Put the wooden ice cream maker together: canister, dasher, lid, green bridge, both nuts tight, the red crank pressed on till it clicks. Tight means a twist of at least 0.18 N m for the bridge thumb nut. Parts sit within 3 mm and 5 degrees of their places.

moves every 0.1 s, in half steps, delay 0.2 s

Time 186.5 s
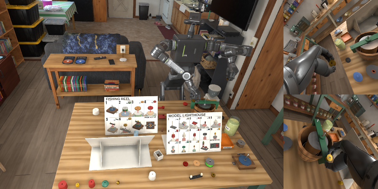C536 R623739571501600499579498439034t515523625i524571626m507571625r490540566l479539560e537658613 L698703603501600498481502598019t515472624i523437625m506438625r490457556l478458551e752666672

R497502493502440501500e494582499
R498502492500428500500e515586495
R500504493500416500500e538580491
R500502493501402498500
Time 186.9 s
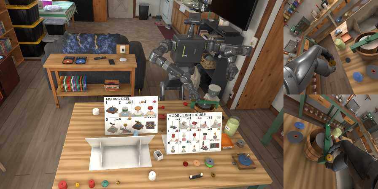C536 R623739571501600500596499471033t515523625i524571626m507571625r490541566l479539560e534671614 L697702603501600498481502598019t515472624i523437625m506438625r490457556l478458551e752666672

R499506495500388500500
R499504495500380500500
R500504493500378500500
R501502491499388502500e651474482
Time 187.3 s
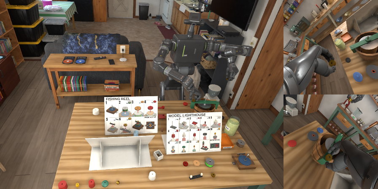C536 R623739571502600501595498531033t515523625i524571626m507571625r490541566l479539560e545685611 L697703603501600498481502598019t515472624i523437625m506438625r490457556l478458551e752666672

R501502487498408503500e640472496
R498500487498436503500e604476502
hold
hold
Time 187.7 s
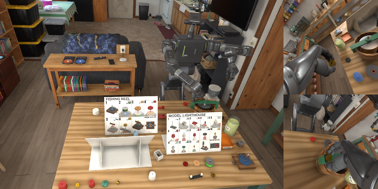C536 R623739571502600501550498586033t515523625i524571626m507571625r490541566l479539560e572683608 L698703603501600498481502598019t515472624i523437625m506438625r490457556l478458551e752666672

R498504487499498502500
hold
hold
R502504489499502502500t500504500i500497500m500498500
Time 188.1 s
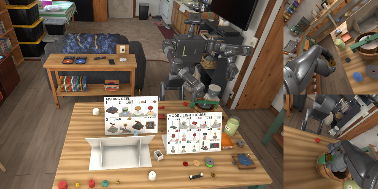C536 R623739571501600501538498592033t515523625i524571626m507571625r490541566l479539560e579682608 L697703603501600498481502598019t515472624i523437625m506438625r490457556l478458551e752666672

Rt500507500i500494500m500495500
Ri500494500 Lt502486497
R499504490500502500500t499506500i500494500m500495500
R499504490500504500500t499505500i500494500m500498500
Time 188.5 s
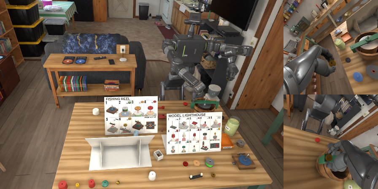C536 R623739571501600501538499592028t516526625i524568626m507569625r490541566l479539560e579682608 L698703603501600498481502598019t515472624i523437625m506438625r490457556l478458551e752666672

Rt500501499i500498499
Rt501511497i499494498m499494498r500500499l500500499
R502506489502502501500t502521492i498489496m499489495r500500497l501500497
R502504489502506501500t503528489i497485495m499486494
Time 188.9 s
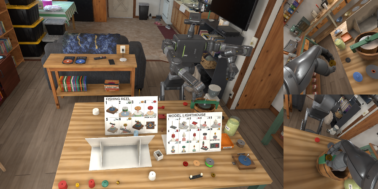C536 R623739571501600500540499592021t515530625i524564626m507567626r490541566l479539560e577682608 L697703603501600498481502598019t516472624i523437625m506438625r490457556l478458551e752666672

R501504491501512498500r500500497l501501497
R501502494501528498500m500486494r500500497l501500497
R500502496501546498500l500500498
R500502496500568500500i498485495r500500497l500500498e391500499
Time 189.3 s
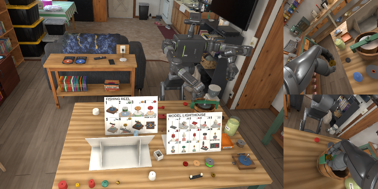C536 R623739571500600501543499590017t515533624i524563625m506566625r490540563l479539556e576683608 L697703603501600498481502598019t516472624i523437625m506438625r490457556l478458551e752666672

R500502496500582500500
R500502496501592498500r499500497l500501498
R499502495499596497500e384490521
R499502495499598497500
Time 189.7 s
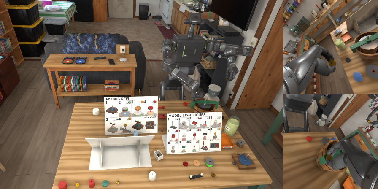C536 R623739571500600501575500566017t515532624i525562625m507566625r491540560l479539554e558684608 L697703603501600498481502598019t516472624i523437625m506438625r490457556l478458551e752666672

R500502496499596497500t503527489i497486495r500501499l500501499
R501502494499590497500e439454517
R500502493499584497500e463434508
R500502493501578498500r500501499l500501499
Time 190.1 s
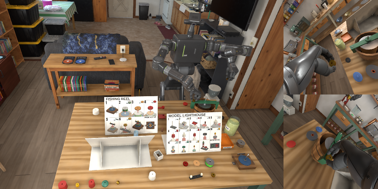C536 R623739571501600500600499509017t515532624i525562625m507566625r490540558l478540552e539683613 L697703603501600498481502598019t516472624i523437625m506438625r490457556l478458551e752666672

R501502491501572498500e497424498
R500502493500568500500e508434495
R500502493500568500500r500501499
R500502493500572500500
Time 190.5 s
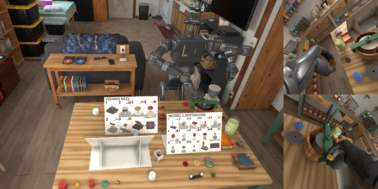C536 R623739572501600500591499459017t516532624i525562625m507565625r490542557l478542551e532673614 L697703603501600498481502598019t516472624i523437625m506438625r490457556l478458551e752666672

R498502492498576499500
R498502492498586499500e540506484 Lt500486496m500505498
R498502492498592499500
R498502492500598500500e579504473
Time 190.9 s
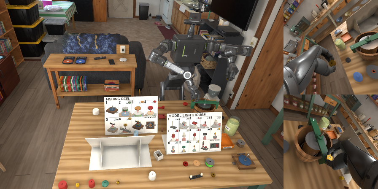C536 R623739572501600499564499423017t515532624i525562625m507565625r490543556l478542551e534668614 L697703603501600498481502598019t516472624i523437625m506438625r490457556l478458551e752666672

R498502492500600500500
R498502492500600500500
R498502492499600502500e602510478
R497502493499598502500
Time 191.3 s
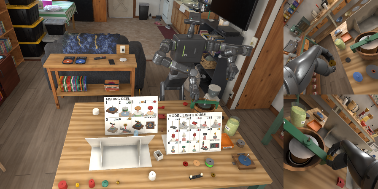C536 R624739572501600499508499400017t516532624i525562625m507565625r490543556l478542551e543671610 L698702603501600498481502598019t515471624i523437625m507438625r490457556l478458551e752665672

R497502493499600502500
R497500493502598501500e604516495
R496502495502598501500e603510499
R498502496502598501500e603496504
